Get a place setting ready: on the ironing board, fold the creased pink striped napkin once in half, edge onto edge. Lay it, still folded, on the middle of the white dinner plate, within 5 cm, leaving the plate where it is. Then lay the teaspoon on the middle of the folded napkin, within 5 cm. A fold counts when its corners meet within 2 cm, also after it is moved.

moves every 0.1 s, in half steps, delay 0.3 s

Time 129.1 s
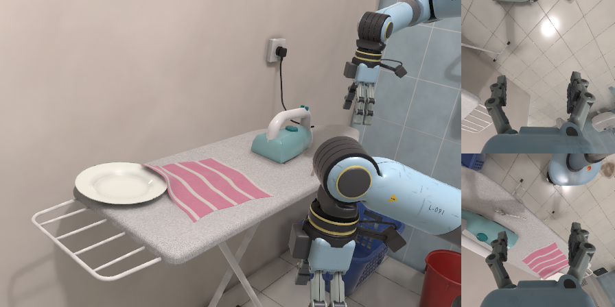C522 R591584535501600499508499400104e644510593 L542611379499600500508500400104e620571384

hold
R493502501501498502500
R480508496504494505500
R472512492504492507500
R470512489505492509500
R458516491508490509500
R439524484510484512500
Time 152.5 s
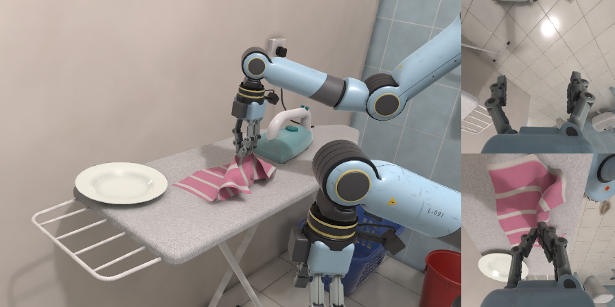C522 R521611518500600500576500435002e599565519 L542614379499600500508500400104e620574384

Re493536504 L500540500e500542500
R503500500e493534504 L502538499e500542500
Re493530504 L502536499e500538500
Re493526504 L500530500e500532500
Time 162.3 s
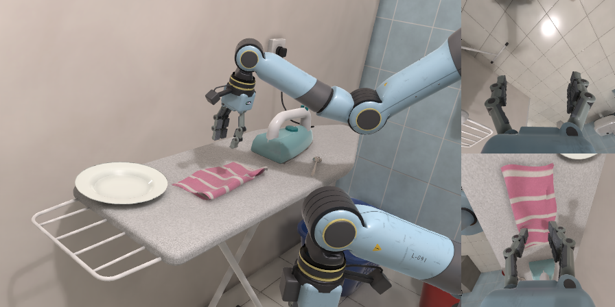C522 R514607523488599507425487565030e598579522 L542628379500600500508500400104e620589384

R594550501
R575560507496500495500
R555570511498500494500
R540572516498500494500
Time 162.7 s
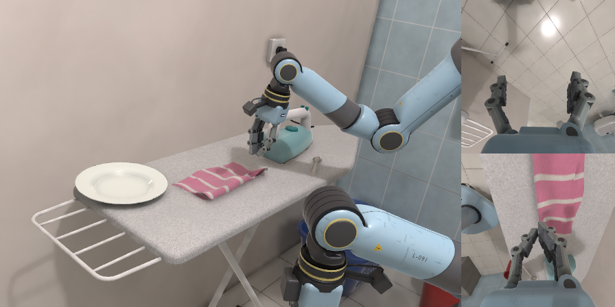C522 R536613522486599503425487565000e618590529 L542628379500600500508501400104e620589384

R524558519499500496500
R513538521500500497500
R500518521500500497500
R493506522500500497500
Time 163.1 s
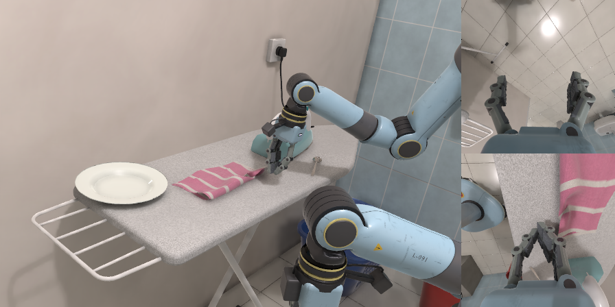C522 R547628525489599502424491565000e628593533 L542628379499600500508500400104e620589384

R488498523
R489498520
R489500520500500497500
R489500520
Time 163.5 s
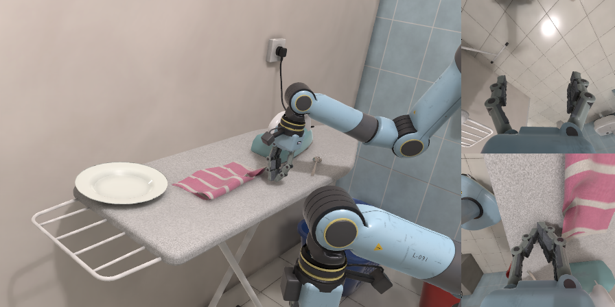C522 R546631529491600502424492565000e628591536 L542628379499600500508500400104e620589384

R489498520
R490498522
R490498522502500499500
R489500520
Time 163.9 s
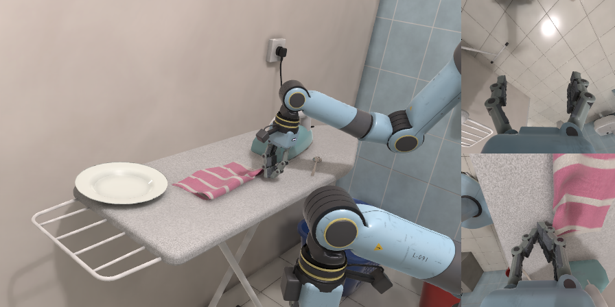C522 R544631533492600502424493565000e625590538 L542628379499600500508500400104e620589384

R492500512
hold
hold
hold
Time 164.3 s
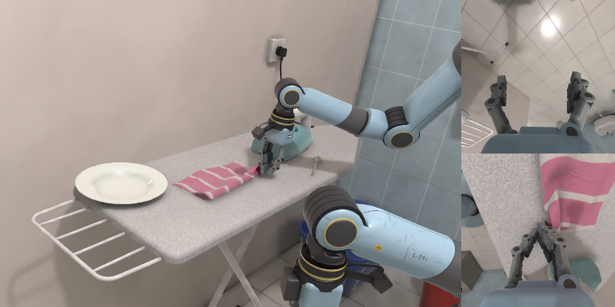C522 R541631537493600502424493565000e623588540 L542628379499600500508500400104e620589384

hold
R508484493499502498500
R511466488
R499452490
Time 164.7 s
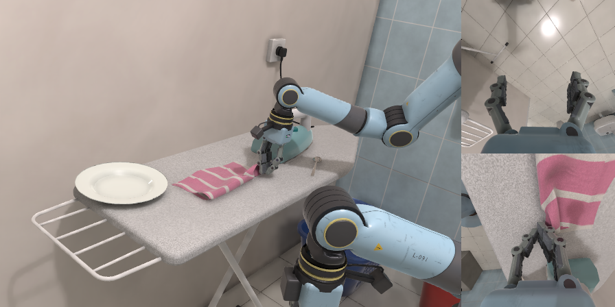C522 R541631537493600502424493565000e623588540 L542628379499600500508500400104e620589384

R483452496
R464462507499500498500
R452478518498500494500
R446498526498500491500
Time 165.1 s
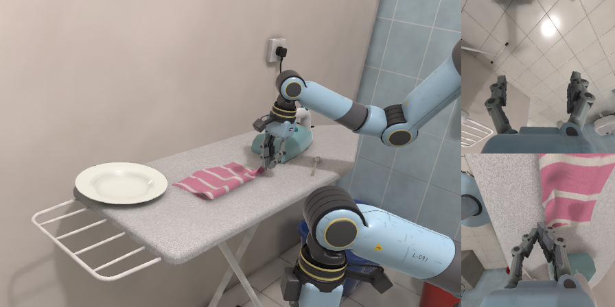C522 R540622536493600502425494565000e621587541 L542628379499600500508500400104e620589384

R446512526498500491500
R459524520
R475530511500500497500
R491536502
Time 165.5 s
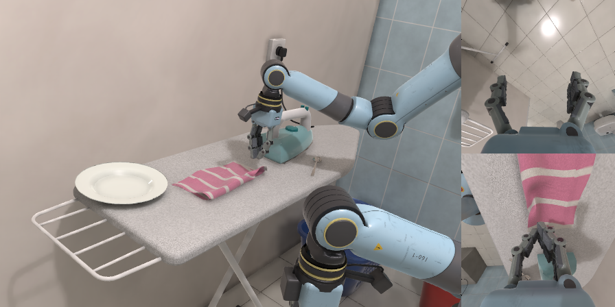C522 R529622541499600500424500566000e609581539 L542628379499600500508500400104e620589385

R499536498500500500500
R503534497
R503528497
R501518502
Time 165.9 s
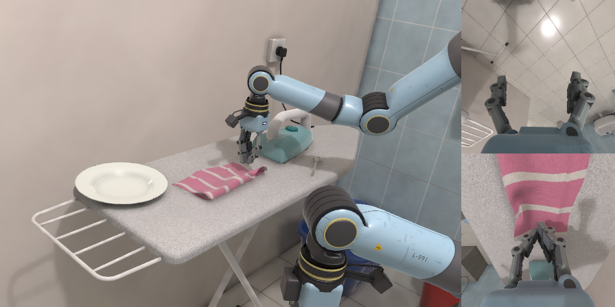C522 R527629541501600500424501566000e606580536 L542628379499600500508500400104e620589385

R498508507
R496500511
R495498510
R495500510
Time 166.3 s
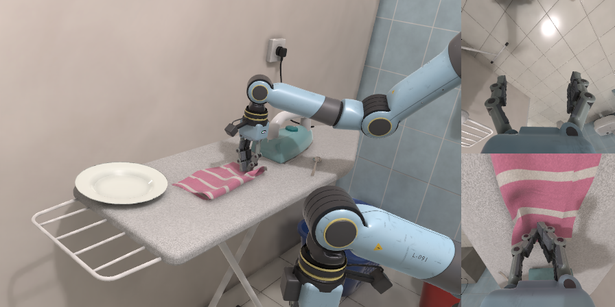C522 R527633542500600500425501566000e606581536 L542628379499600500508500400104e620589384

R496500511
R496500511
R496500511
R496500511
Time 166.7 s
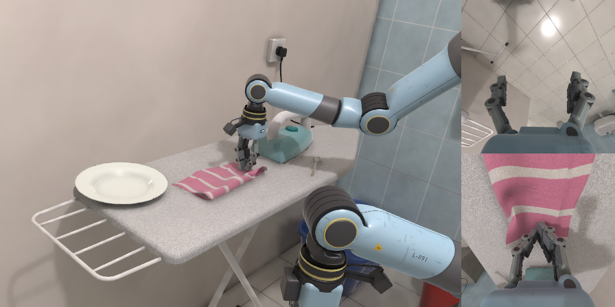C522 R526633544500600500424500566000e605580537 L542628379499600500508500400104e620589384

R496500511
hold
hold
hold
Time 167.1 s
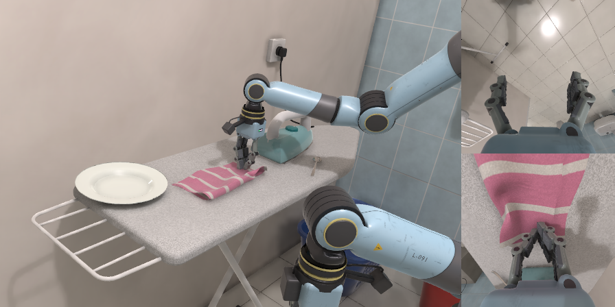C522 R526633546500600500425500566000e604579538 L542628379499600500508500400104e620589384

R500500500
R498500501
R497500503
R497500503501500502500
R498502504
R498500504
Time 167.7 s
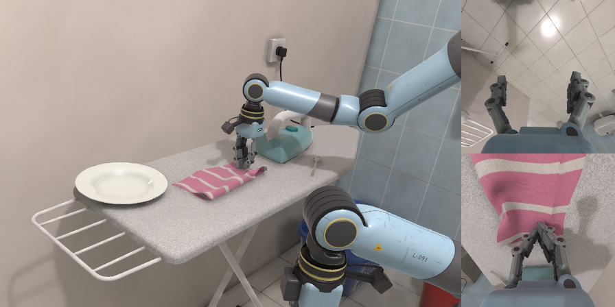C522 R525633546500600500424500566000e604578538 L542628379499600500508500400104e620589384

R498500507
R497498505
R497500505
R497500505
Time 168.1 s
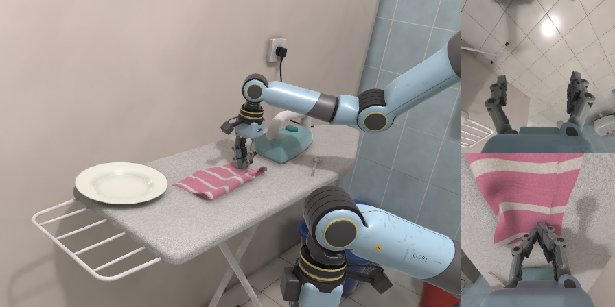C522 R524633547500600500424500566000e603578538 L542628379499600500508500400104e620589384

R498500507
R497498505
hold
hold
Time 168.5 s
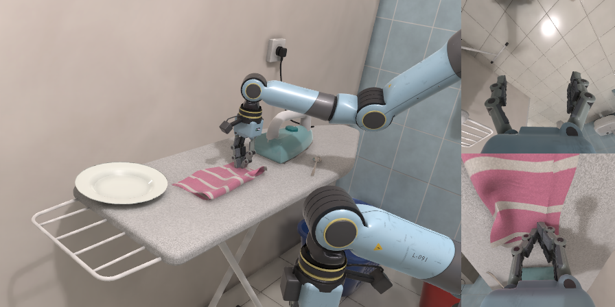C522 R524634549500600500424500566000e602577538 L542628379499600500508500400104e620589384

hold
R503500492
R506500482
R506500476
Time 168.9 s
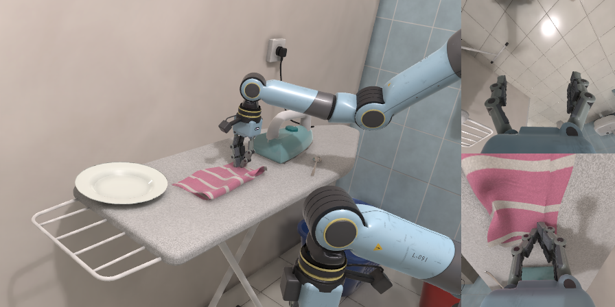C522 R523633549500600500424500566000e602577538 L542628379499600500508500400104e620589384

R506498479
R505498488
R503500495499500498500
hold
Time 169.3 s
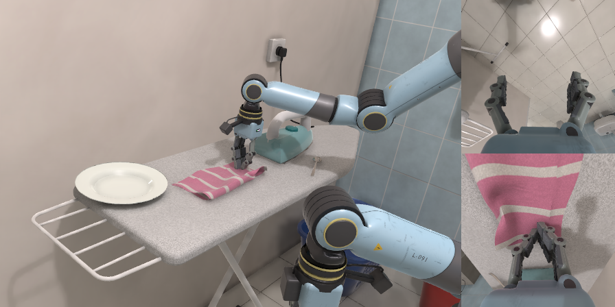C522 R524633545499600500424499566000e603579537 L542628379499600500508500400104e620589384

hold
hold
hold
hold
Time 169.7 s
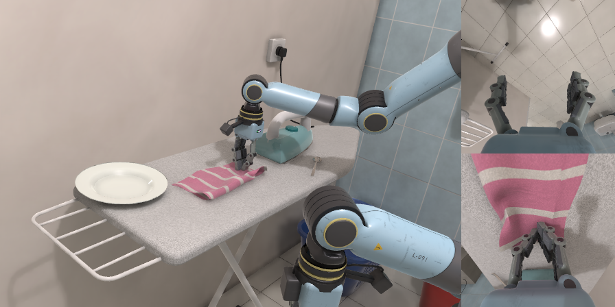C522 R525634545500600500425500566000e603579536 L542628379499600500508500400104e620589384

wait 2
R501500502
R500500500
R498502501
R497500505
R497500508
R495500510
R495500510
R495500510
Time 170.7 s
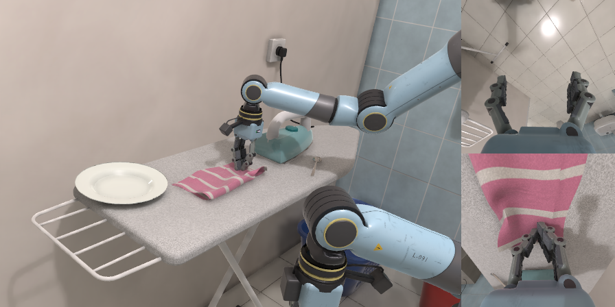C522 R524634546500600500424500566000e603578537 L542628379499600500508500400104e620589384

R497500508
hold
hold
hold
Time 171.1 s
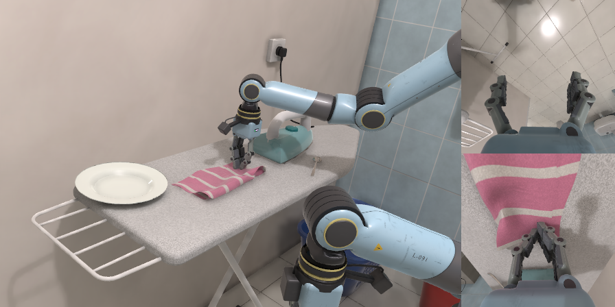C522 R523634547500600500424500566000e601577537 L542628379499600500508500400104e620589384

R500500500500498500500
R498500504500496500500
R497500505500496500500
R495500507500496500500
R495500507500496500500
R495500507501494502500
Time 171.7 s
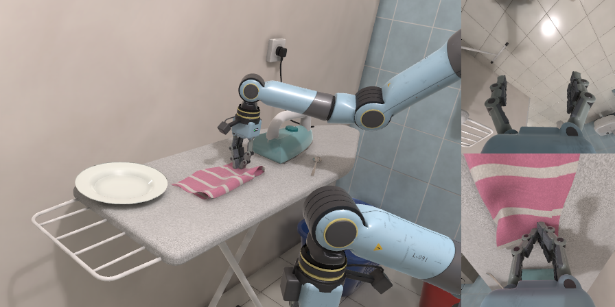C522 R523634548500600500423500564000e601576537 L542628379499600500508500400104e620589384

hold
R498500501
hold
hold
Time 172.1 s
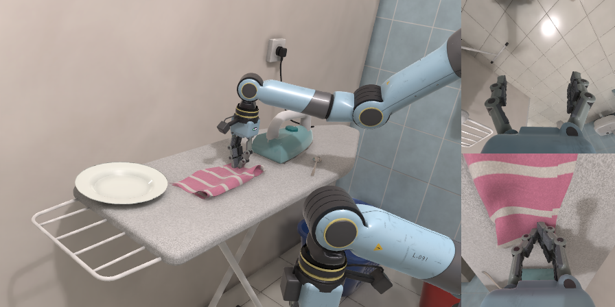C522 R522634549500600500421500562000e600576537 L542628379499600500508500400104e620589384

hold
R500482500
R500464497500500500540
R491450487500500500540
R482450470501502502540
R471448454501504504534
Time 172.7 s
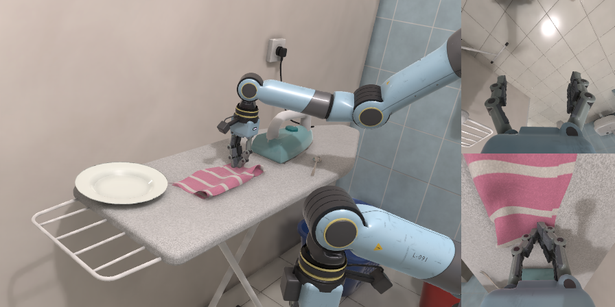C522 R521631549500600500421500562000e600575538 L542628379499600500508500400104e620589384

R466450445501506504500
R464452446500506506500
R472462455501506504500
R485476473
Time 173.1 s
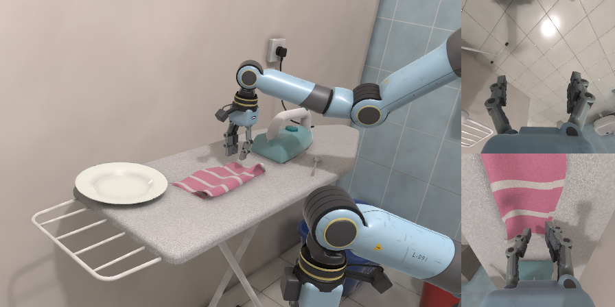C522 R516621541497600501423497563042e596574533 L542628379499600500508500400104e620589384

R494490490
hold
hold
hold
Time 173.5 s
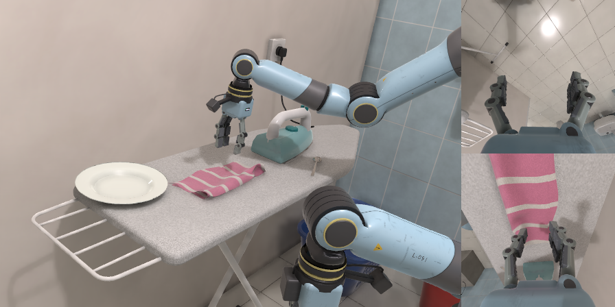C522 R512615535496600502424495565042e593572529 L542628379499600500508500400104e620589385

R487506482500500503500
R471514464498500504500
R457522445498500507500
R449524438498500507500
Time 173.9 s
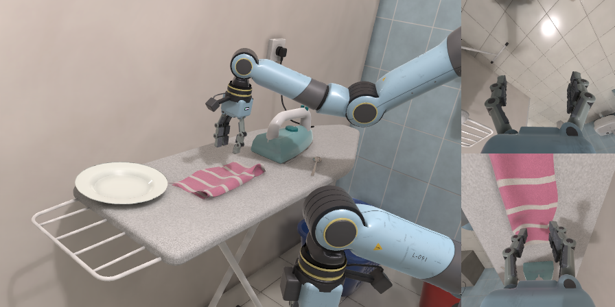C522 R512616535496600502424496565043e592572528 L542628379499600500508500400104e620589384

R448526434499500508500
R448524437499500508500
R458520446
R469512461500500506500
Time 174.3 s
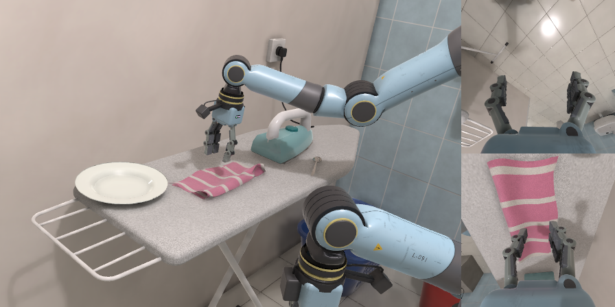C522 R502621523491600500425493565042e586568519 L542628379499600500508500400104e620589385

R483506480
R495502494
hold
hold
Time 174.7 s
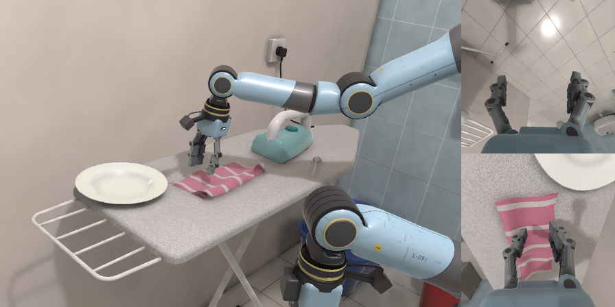C522 R496624515488599500425491565042e582563513 L542628379499600500508500400104e620589385

hold
R500498500
Re500506500 L500504500e500506500
Re500514500 L500510500e500514500
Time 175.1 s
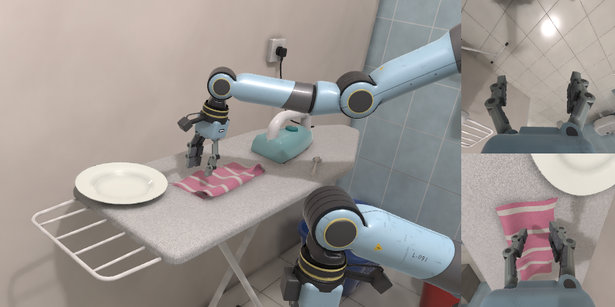C522 R495624514488599500425491565043e582563513 L542628379499600500508500400104e620589384

Re501522502 L500518500e500520500
R500496500e500526500 L500522500e500526500
Re498530501 L503528500e500530500
Re498536501 L503534500e500536500
Re498538501 L500538500e500540500
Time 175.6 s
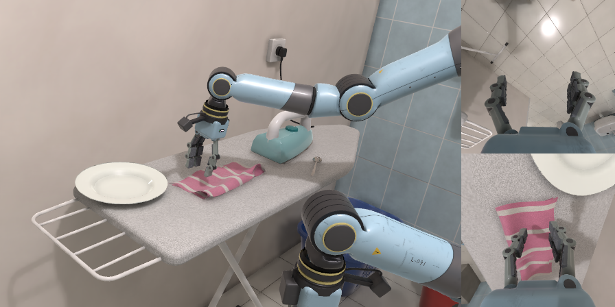C522 R495624514488599500425491565042e582567513 L542631379499600500508500400104e620592384

Re496540501 L500542500e500544500
Re496540501 L500544500e500546500
Re494540502 L503544500e500546500
Re493540501 L500544500e500546500
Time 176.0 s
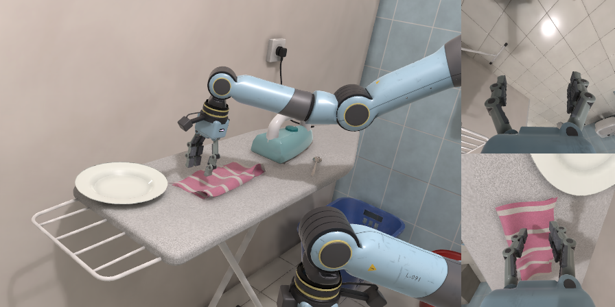C522 R495624514487599500425491565043e581574514 L542638379499600500508500400104e620600384

Re493538501 L500544500e500546500
Re491538502 L500544500e500546500
Re490536501 L501540502e500546500
R503500500e490534501 L501538502e500544500
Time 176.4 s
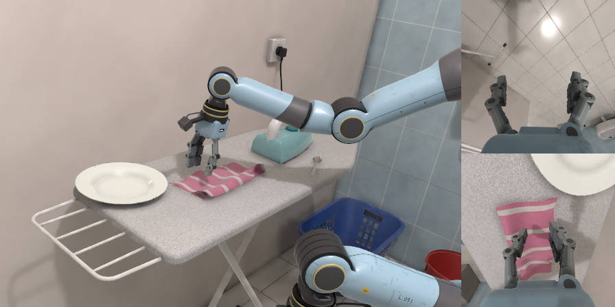C522 R495624514487599500425490565043e580582514 L542648379499600500508500400104e620610384

Re492530499 L500534500e500538500
R500500500e493524501 L502530499e499532498
R500500500e493518501 L502522499e499526498
Re494514500 L500518500e500520500
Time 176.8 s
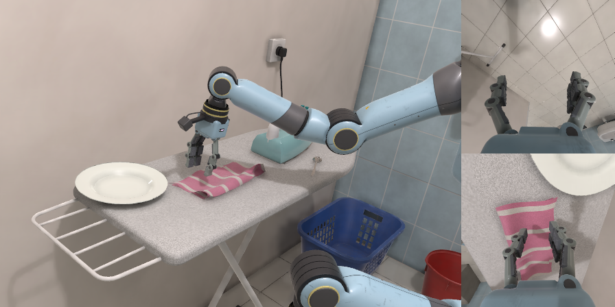C522 R495624514488599500425491565043e579589514 L542657380499600500508500400104e620618385

L500510500e500512500
hold
hold
hold
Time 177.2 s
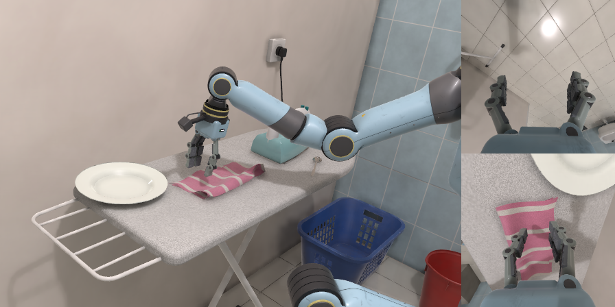C522 R495624514487599500425491565043e578592514 L542660379499600500508500400104e619623384

hold
R496516498499500490500
R493530495500500482500
R493532495501500480500
R496528495501500486500
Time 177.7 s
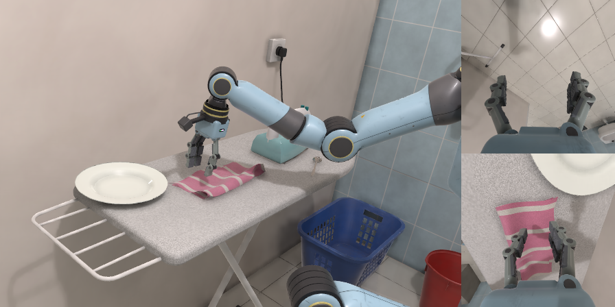C522 R495625514490599500425492565042e577591514 L542661379499600500508500400104e620623384

R499522498
R500518500
R501512502
L500500500
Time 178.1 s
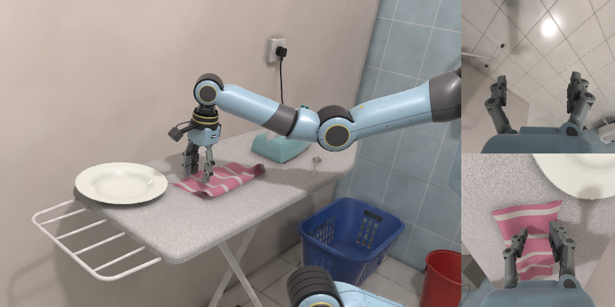C522 R494631514500600500424500565042e572583512 L542661379499600500508500400104e620623384

hold
hold
R502500499
R500502497
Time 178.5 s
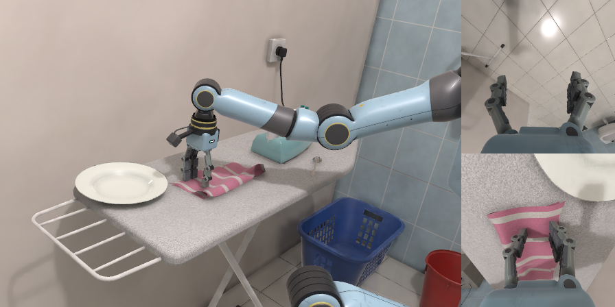C522 R494633514500600500424500565043e573584512 L542661379499600500508500400104e620623384

R502504499
R501506502
hold
hold
hold
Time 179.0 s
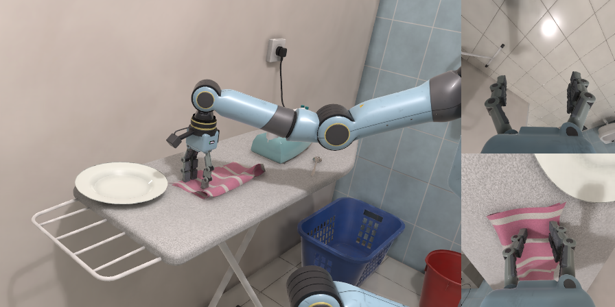C522 R494634514500600500424500565042e573584512 L542661379499600500508500400104e619623384

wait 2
R500502500
R500504500
hold
R501504502
hold
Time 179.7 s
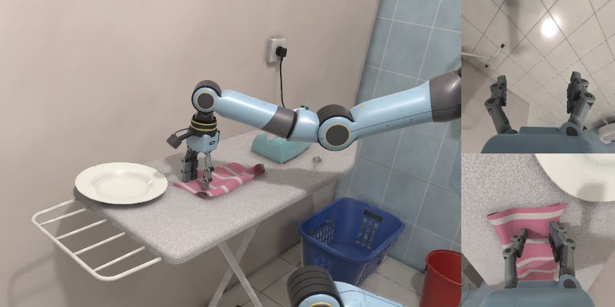C522 R494634514500600500424500565042e573584512 L542661379499600500508500400104e620623384

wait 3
R501506502
R501506502500500500490
R501506502500500500490
R501506502500500500490
R503506500502500499492
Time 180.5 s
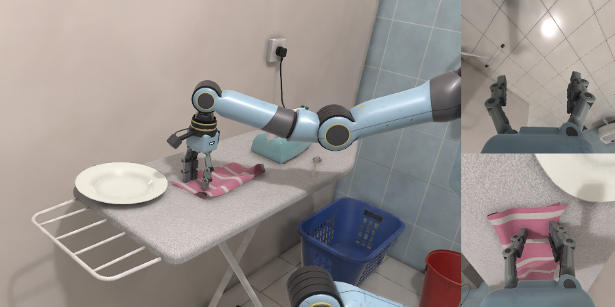C522 R494634514499600500424500565038e573585512 L542661379499600500508500400104e620623384

R502506499500500497490
R503506500499500498492
R501506502500500500490
hold
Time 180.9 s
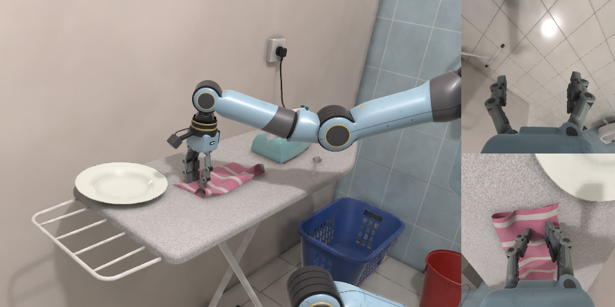C522 R494634514500600500424500565021e573584512 L542661379499600500508500400104e619623384

R502504499500500500493
hold
R503506500499500498494
R502506499499500498495
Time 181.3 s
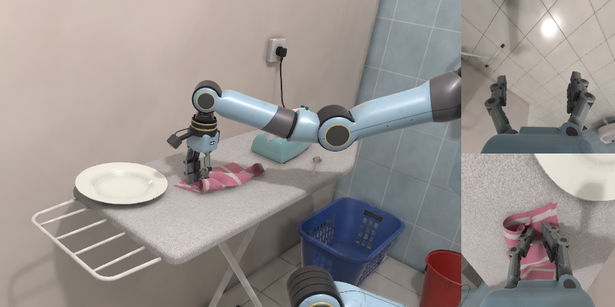C522 R494634514499600501424499565012e573585512 L542661379499600500508500400104e620623384

R502506499499500498495
R502506499500500500495
R504506502
hold
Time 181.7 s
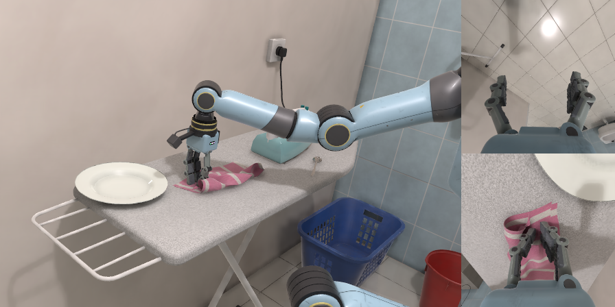C522 R494634514500600500424500566007e573585513 L542661379499600500508500400104e620623384

hold
hold
hold
hold
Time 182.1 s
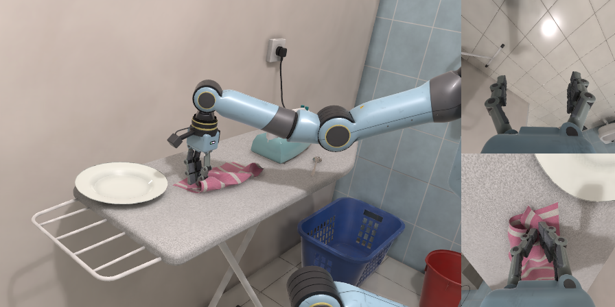C522 R494633514499600500424499565003e573585513 L542661379499600500508500400104e620623384

R501508502
R501506502500500497507
R503504500
R504502499500500500513
R506500498
R506500498500500500507
R505502496
